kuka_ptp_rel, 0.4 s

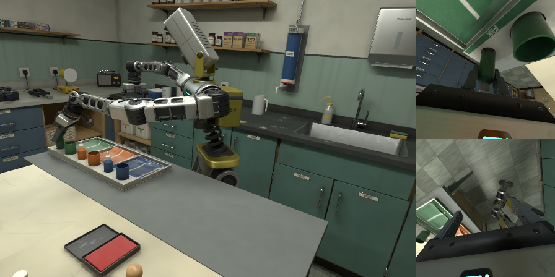R joints 136 74 -123 124 -69 91 113, 330 -290 162, -3 8 -100, -91 -41 0, 109. L joints 80 -8 -73 38 55 -65 29, 664 -55 73, 50 -16 -85, 31 95 0, 31. Torso joints 431. Base. Camera 380 1145 466, -30 -90 -31, -95 29 7

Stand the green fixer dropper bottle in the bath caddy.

L: PTP_REL {A1 -0.23, A2 -0.14, A3 -0.09, A4 -0.07, A5 -0.17, A6 0.19, A7 0.15}
L: GRIP(26.2)
